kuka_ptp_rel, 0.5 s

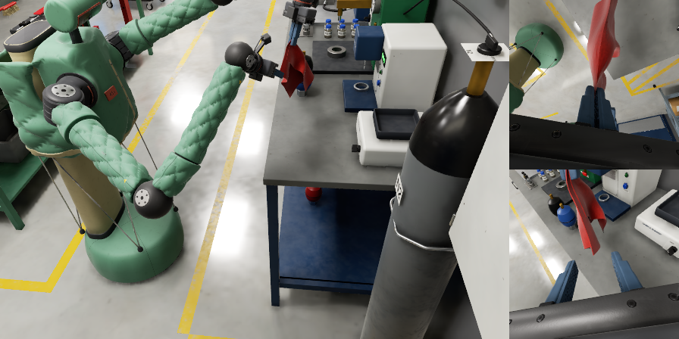R joints 70 39 -37 105 86 -78 -4, 829 -141 1189, 41 70 -59, 87 -50 0, 50. L joints 114 14 -94 58 128 -103 95, 888 -25 1251, -23 -22 -95, 71 -71 -1, 3. Torso joints 557. Camera 953 -1377 1813, -13 75 -65, 99 13 -5

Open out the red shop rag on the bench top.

R: PTP_REL {A1 2.27, A2 -3.21, A3 -3.19, A4 -2.94, A5 -1.91, A6 -2.36, A7 0.90}
R: GRIP(44.6)
L: PTP_REL {A1 -0.01, A2 -0.09, A3 0.01, A4 -0.06, A5 -0.02, A6 -0.02, A7 0.01}
L: GRIP(0.5)
